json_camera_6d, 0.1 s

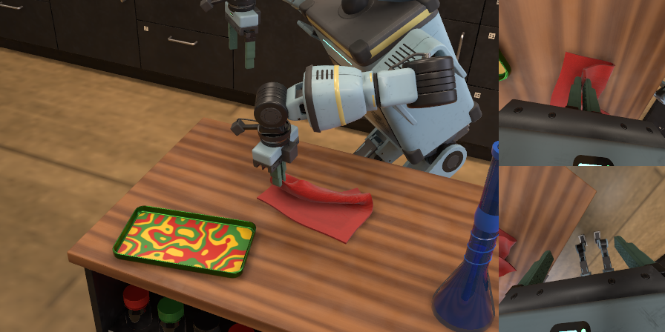R -20 -284 1600, -1 82 57, -35 -54 76, 110. L 66 27 1417, 10 72 68, 56 -60 56, 5. Camera 891, 1 -82 -57
{"right": {"position": [-0.020, -0.284, 1.600], "rotation": [-0.936, 0.193, -0.294, -0.352, -0.540, 0.765], "gripper": 0.110}, "left": {"position": [0.066, 0.027, 1.417], "rotation": [-0.820, -0.332, 0.467, 0.565, -0.604, 0.562], "gripper": 0.005}}

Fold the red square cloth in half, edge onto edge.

{"right": {"position": [-0.020, -0.283, 1.600], "rotation": [-0.936, 0.194, -0.294, -0.352, -0.540, 0.765], "gripper": 0.110}, "left": {"position": [0.063, 0.031, 1.423], "rotation": [-0.820, -0.332, 0.466, 0.564, -0.608, 0.559], "gripper": 0.000}}
